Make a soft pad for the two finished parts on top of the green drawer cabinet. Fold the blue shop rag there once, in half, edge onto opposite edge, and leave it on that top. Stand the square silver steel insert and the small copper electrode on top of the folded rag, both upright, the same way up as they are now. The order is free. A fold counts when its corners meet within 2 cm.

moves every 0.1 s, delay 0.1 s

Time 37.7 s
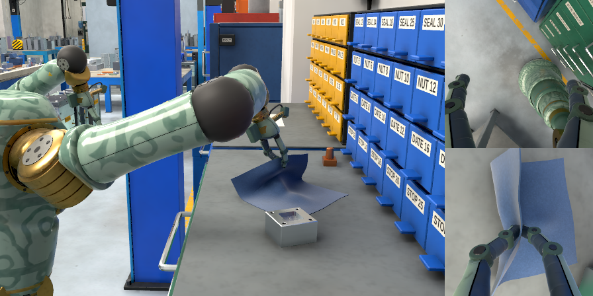C515 R528568473543590505559476423000t500497597i500502598e499530408 L421565540515597521568505426083t500550596i500451597e364555552

hold
hold
hold
hold
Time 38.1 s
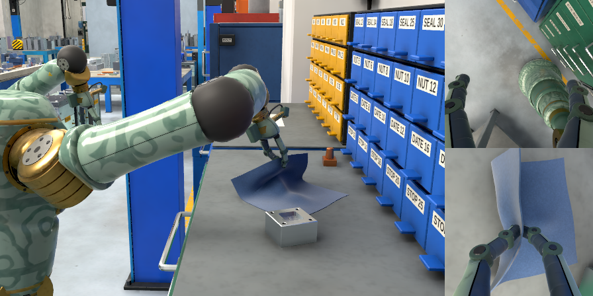C515 R528568473543590505559476423000t500497597i500502598e499530409 L421565540515597521568505426083t500550596i500451597e364555552

hold
hold
hold
hold
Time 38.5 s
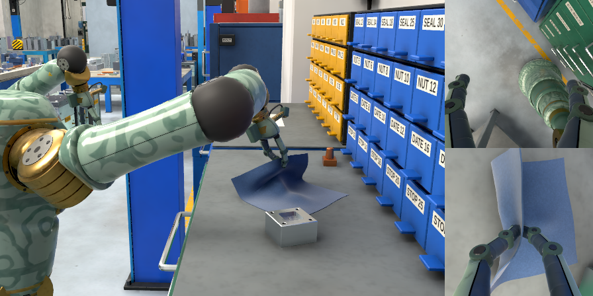C515 R528568473543590505559476423000t500497597i500502598e499530409 L421565540515597521568505427083t500550596i500451597e364555552

hold
hold
hold
hold
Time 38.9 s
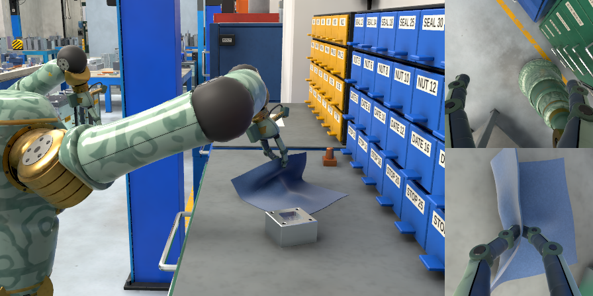C515 R528568473543590505559476423000t500497597i500502598e499530409 L421565540515597521568505427083t500550596i500451597e364555552

hold
hold
hold
R499499499
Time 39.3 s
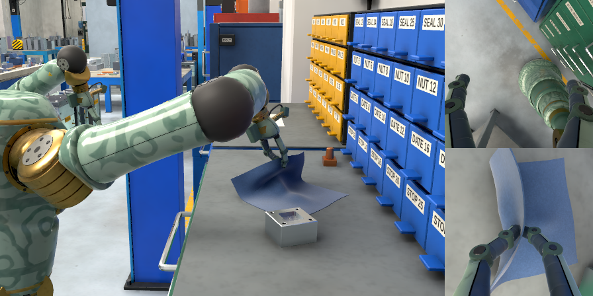C515 R528568473543590505559476423000t500497597i500502598e499530409 L421565540515597521568505426083t500550596i500451597e364555552

hold
hold
hold
hold
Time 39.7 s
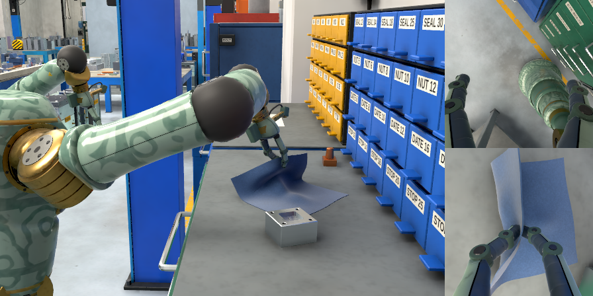C515 R528568473543590505559476423000t500497597i500502598e499530408 L421565540515597521568505427083t500550596i500451597e364555552

hold
hold
hold
hold
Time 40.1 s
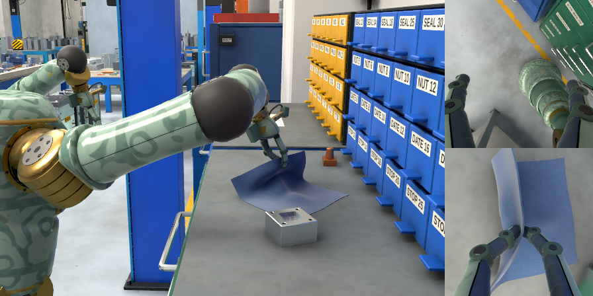C515 R528568473543590505559476423000t500497597i500502598e499530408 L421565540515597521568505427083t500550596i500451597e364555552

hold
hold
hold
hold
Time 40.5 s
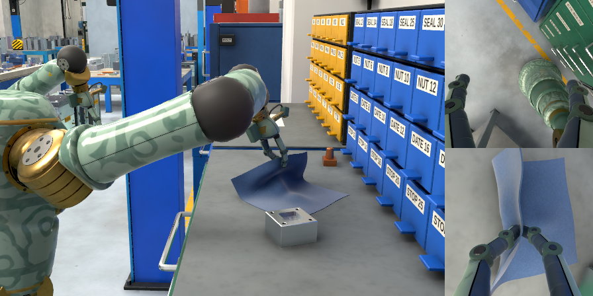C515 R528568473543590505559476423000t500497597i500502598e499530408 L421565540515597521568505427083t500550596i500451597e364555552

hold
hold
hold
hold
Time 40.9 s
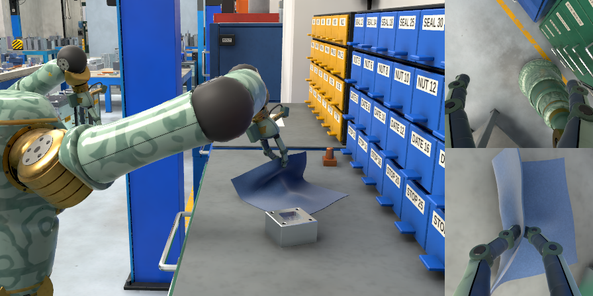C515 R528568473543590505559476423000t500498597i500502598e499530408 L421565540515597521568505427083t500550596i500451597e364555552

hold
hold
hold
hold
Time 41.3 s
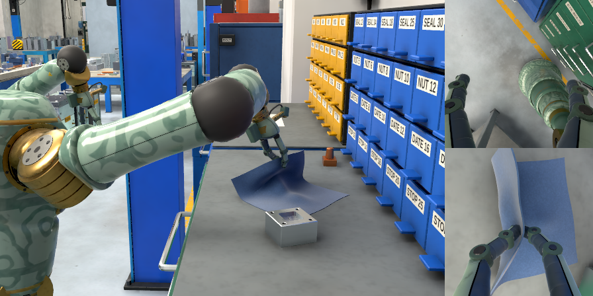C515 R528568473543590505559476423000t500498597i500502598e499530409 L421565540515597521568505427083t500550596i500451597e364555552

hold
hold
hold
hold
